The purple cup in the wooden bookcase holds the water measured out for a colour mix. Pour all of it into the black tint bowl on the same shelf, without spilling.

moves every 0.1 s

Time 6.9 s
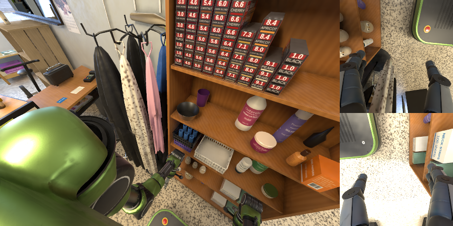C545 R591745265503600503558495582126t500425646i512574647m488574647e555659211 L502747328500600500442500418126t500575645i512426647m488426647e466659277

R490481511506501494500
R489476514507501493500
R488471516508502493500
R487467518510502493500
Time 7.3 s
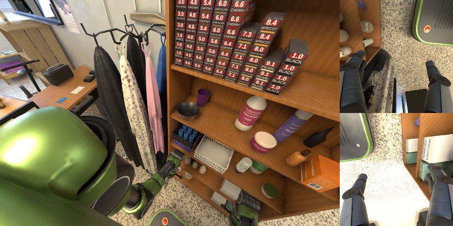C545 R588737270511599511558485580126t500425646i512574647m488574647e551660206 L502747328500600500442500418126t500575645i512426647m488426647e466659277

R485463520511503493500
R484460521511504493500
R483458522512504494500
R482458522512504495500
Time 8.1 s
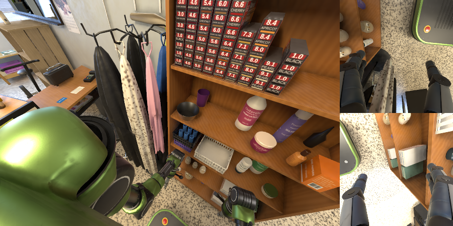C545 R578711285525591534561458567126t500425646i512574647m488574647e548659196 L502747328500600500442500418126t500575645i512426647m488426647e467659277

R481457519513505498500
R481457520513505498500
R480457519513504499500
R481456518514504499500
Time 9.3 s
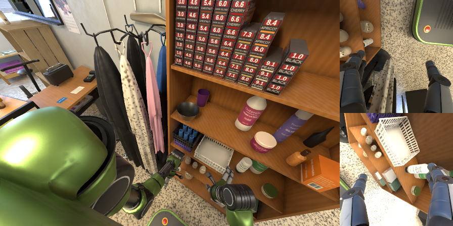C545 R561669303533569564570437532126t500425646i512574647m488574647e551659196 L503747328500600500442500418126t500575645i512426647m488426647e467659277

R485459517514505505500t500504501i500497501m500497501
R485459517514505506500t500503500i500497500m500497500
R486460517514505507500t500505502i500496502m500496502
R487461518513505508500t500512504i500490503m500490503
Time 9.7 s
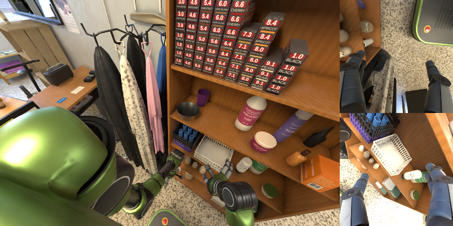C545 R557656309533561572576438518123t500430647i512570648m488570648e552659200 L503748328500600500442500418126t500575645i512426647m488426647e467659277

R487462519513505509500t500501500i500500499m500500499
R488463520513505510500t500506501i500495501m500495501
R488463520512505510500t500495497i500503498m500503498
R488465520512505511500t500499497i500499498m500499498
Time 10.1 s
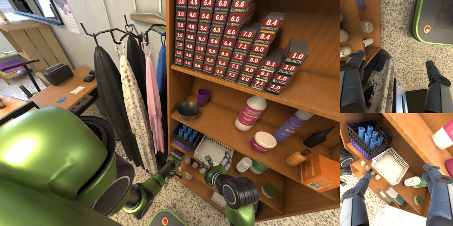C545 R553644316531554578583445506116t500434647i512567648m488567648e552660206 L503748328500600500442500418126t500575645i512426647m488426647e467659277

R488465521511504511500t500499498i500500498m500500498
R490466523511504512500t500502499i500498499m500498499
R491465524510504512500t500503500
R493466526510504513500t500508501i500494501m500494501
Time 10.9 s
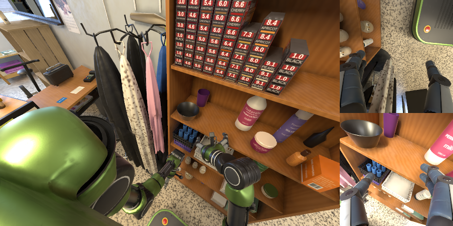C545 R548623333525545586595471488095t500445647i512557648m488557648e551658225 L503748328500600500442500418126t500575645i512426647m488426647e467659277

R498470531506502514500t500510501i500492501m500492501
R497471530505502514500t500495499i500502499m500502499
R497473529505502513500t500505500i500496500m500496500
R497476526504501512500t500494499i500503499m500503499
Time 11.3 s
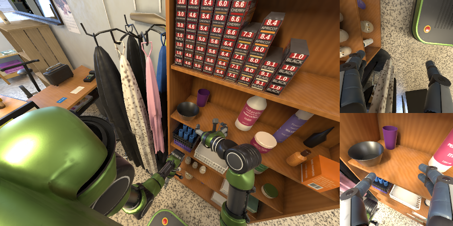C545 R547614343520544587598486485092t500446647i512555648m488555648e552655236 L502748328500600500442500418126t500575645i512426647m488426647e467659277

R497480523503501510500t500496499
R498483519502500509500i500503499m500503499
R498486515502500507500
R498488511502500506500
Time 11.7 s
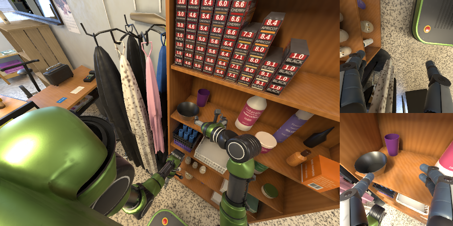C545 R547609350516544588599496484100t500441646i512558647m488558647e553652244 L502748328500600500442500418126t500575645i512426647m488426647e467659277

R499491507
R499493504501500503500
hold
hold
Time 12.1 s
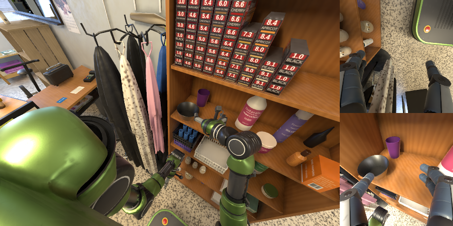C545 R546607351515544589599499484100t500441646i512558647m488558647e553651246 L502748328500600500442500418126t500575645i512426647m488426647e466659277

R500499499
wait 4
R500499498
hold
hold
hold
R499499500
R499500503499501501500
R499501506
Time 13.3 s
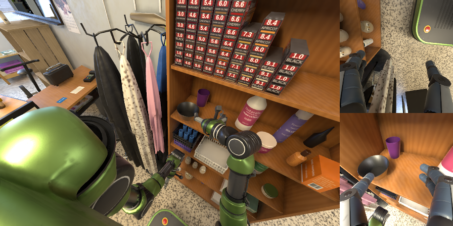C545 R546607352515544589599500484100t500441646i512558647m488558647e553650247 L502748328500600500442500418126t500575645i512426647m488426647e466659277

R499501509
R498501512499501500500
R498501516499502500500
R498501519499502500500
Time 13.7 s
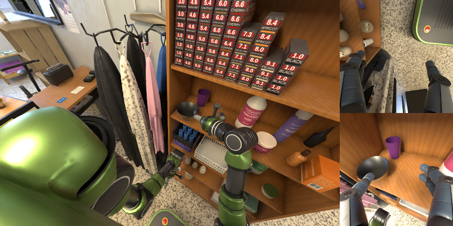C545 R546607356516545588598500482100t500441646i512558647m488558647e553649249 L502748328500600500442500418126t500575645i512426647m488426647e466659277

R498502523499502500500
R499503525499503500500
R499504527498503500500
R499505528498503501500
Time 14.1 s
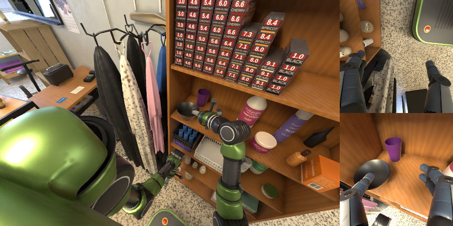C545 R545609364518547586598500479100t500441646i512558647m488558647e552647254 L502748328500600500442500418126t500575645i512426647m488426647e467659277

R500505529498503501500
R501506530
R502507531499503500500
R503508532499503500500
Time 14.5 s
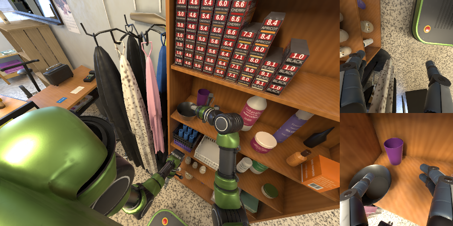C545 R546611372520549585597500477100t500441646i512558647m488558647e552643259 L502748328500600500442500418126t500575645i512426647m488426647e467659277

R503509533498503500500
R504510535498503501500
R506511536
R507511538499502501500
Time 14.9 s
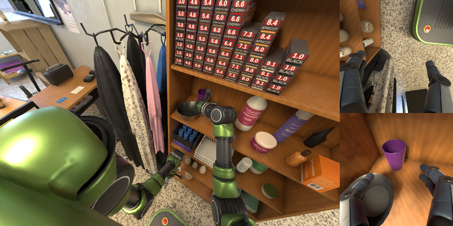C545 R547614385523551583596500473100t500441646i512558647m488558647e551639265 L502748328500600500442500418126t500575645i512426647m488426647e466659277

R508511538
R509511538499501500500
R510510535499500500500
R509509531499500500500
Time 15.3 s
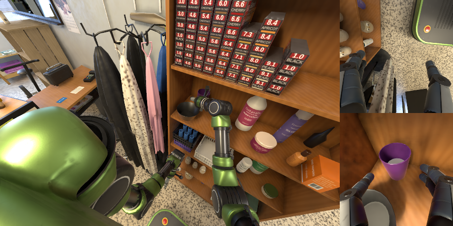C545 R550618398524552582596500472100t500441646i512558647m488558647e552632272 L502748328500600500442500418126t500575645i512426647m488426647e466659277

R508508526
R507507521
R505505514500500500500
R503503509
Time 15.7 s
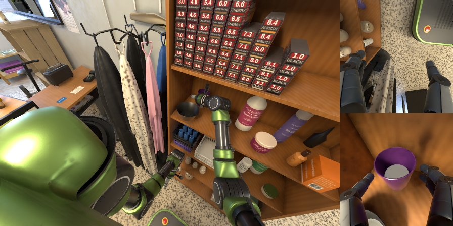C545 R552621406524553581596500472100t500441646i512558647m488558647e553628276 L502748328500600500442500418126t500575645i512426647m488426647e466659277

R502502504
hold
hold
hold
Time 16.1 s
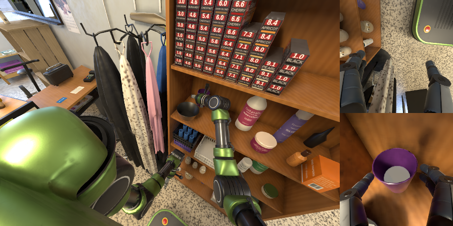C545 R552622407524553582596500472100t500441646i512558647m488558647e554627277 L502748328500600500442500418126t500575645i512426647m488426647e466659277

R501498500t500502500i500497500m500497500
R501497501t500503500
R501497502t500502500i500497500m500497500
R501498503t500503500i500497500m500497500
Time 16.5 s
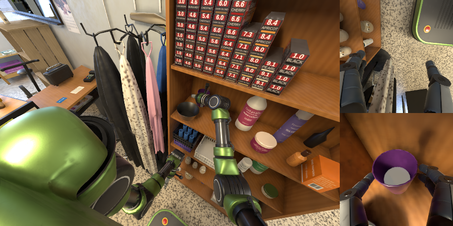C545 R553622408524553581596500472095t500444646i512555647m488555647e554626278 L502748328500600500442500418126t500575645i512426647m488426647e466659277

Rt500511501i500491501m500491501
Rt500502500i500498500m500498500
Rt500508500i500493500m500493500
Rt500501499i500497500m500497500
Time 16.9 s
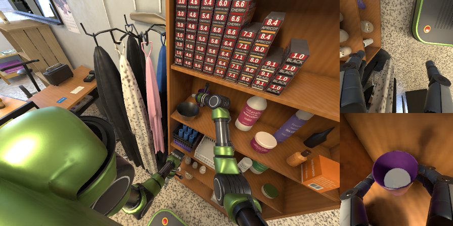C545 R553621409524553582596500472081t500451646i512549647m488549647e554626278 L502748328500600500442500418126t500575645i512426647m488426647e466659277

Rt500503499i500496500m500496500
hold
Rt500507500i500494500m500494500
Rt500502500i500499500m500499500
Rt500508500i500494500m500494500
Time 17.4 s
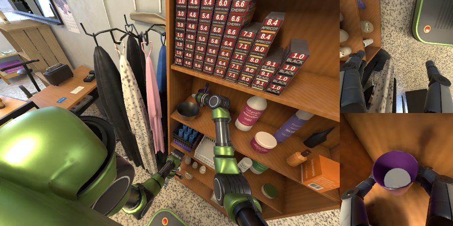C545 R553621409524553582596500472072t500456645i512544647m488544647e554626278 L502748328500600500442500418126t500575645i512426647m488426647e466659277

Rt500505500
Rt500505500
Rt500501500i500499500m500499500
Rt500508499i500494499m500494499
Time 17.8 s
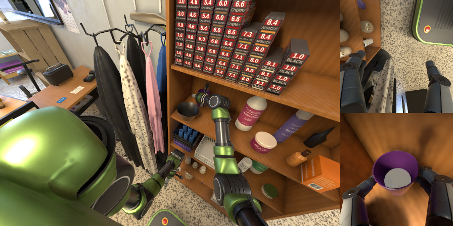C545 R553621409524553582596500472067t500459646i512542647m488542647e554626278 L502748328500600500442500418126t500575645i512426647m488426647e466659277

Rt500515498i500489499m500489499
Rt500519496i500486498m500486498
Rt500518497
Rt500518497i500484498m500484498
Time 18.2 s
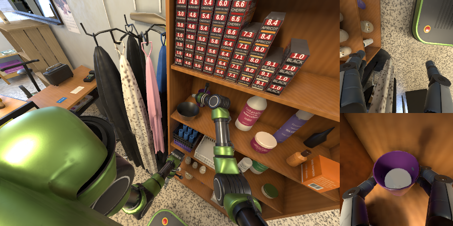C545 R553621409524553581596500472063t500461645i512541647m488541647e554626278 L502748328500600500442500418126t500575645i512426647m488426647e466659277

hold
hold
hold
hold
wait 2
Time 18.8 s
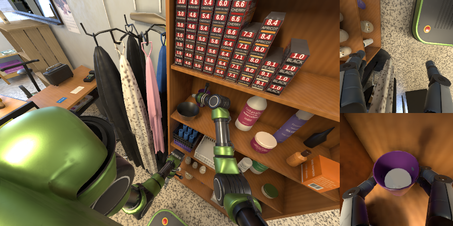C545 R553621409524553581596500472063t500461645i512541647m488541647e554626278 L502748328500600500442500418126t500575645i512426647m488426647e466659277

R501498498
hold
hold
R500497498
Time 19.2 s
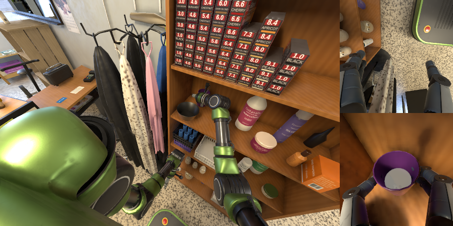C545 R553621409524553581596500472063t500461645i512541647m488541647e554626278 L502748328500600500442500418126t500575645i512426647m488426647e466659276

hold
R500496498
R500496498
R500495498
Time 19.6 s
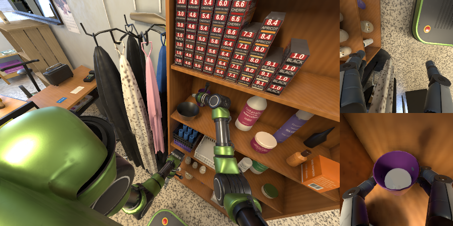C545 R553621408524553581596500472063t500461645i512541647m488541647e554625278 L502748328500600500442500418126t500575645i512426647m488426647e466659276

R500494498
R501493497
R502492496
R503492494
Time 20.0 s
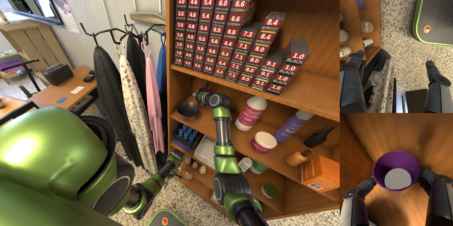C545 R553619408524553582596500472063t500461645i512541647m488541647e554625279 L502748328500600500442500418126t500575645i512426647m488426647e466659276

R503491493500499500500
R503492492
R504493490
R505493488500499500500
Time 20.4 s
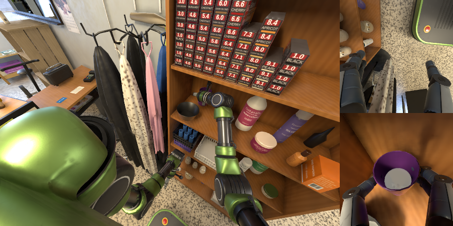C545 R554617406523553582596500473063t500461645i512541647m488541647e555626278 L502748328500600500442500418126t500575645i512426647m488426647e466659276

R505494485
R505494484500499500500
R505495483500499500500
R505495482500498500500
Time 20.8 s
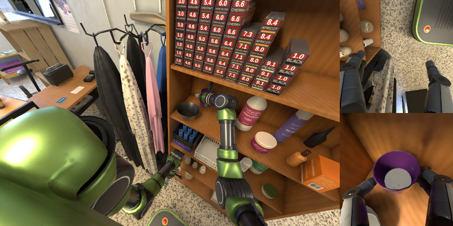C545 R556616401522553582597500474063t500461645i512541647m488541647e556628276 L502748328500600500442500418126t500575645i512426647m488426647e466659276

R505496482
R505496481500498500500
R505497480500498500500
R505497480500498500500
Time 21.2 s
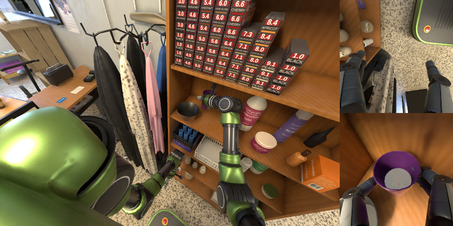C545 R557615396520553582597500476063t500461645i512541647m488541647e557631273 L502748328500600500442500418126t500575645i512426647m488426647e466659276

R504497479500498500500
R503498479500498500500
R502497479500498500500
R502497479500498499500
